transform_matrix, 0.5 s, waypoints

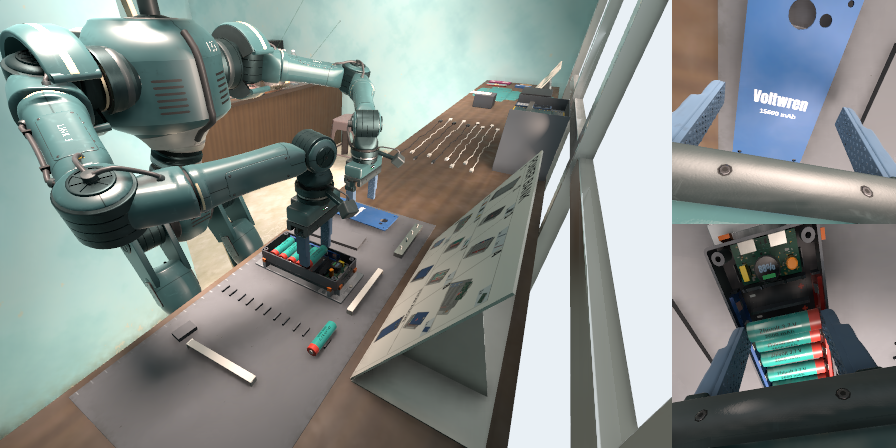R 454 -43 63, -1 0 -100, 0 -100 0, 64. L 424 216 43, 0 0 -100, -4 -100 0, 100. Base. Camera 754 -465 462, -43 72 -54, 85 52 2
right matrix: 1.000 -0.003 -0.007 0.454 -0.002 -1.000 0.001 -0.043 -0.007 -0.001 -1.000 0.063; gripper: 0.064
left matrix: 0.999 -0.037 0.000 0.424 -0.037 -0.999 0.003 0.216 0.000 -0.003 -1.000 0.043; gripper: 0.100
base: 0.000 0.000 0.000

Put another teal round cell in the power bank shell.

right matrix: 1.000 -0.003 -0.006 0.455 -0.003 -1.000 0.001 -0.043 -0.006 -0.001 -1.000 0.057; gripper: 0.059
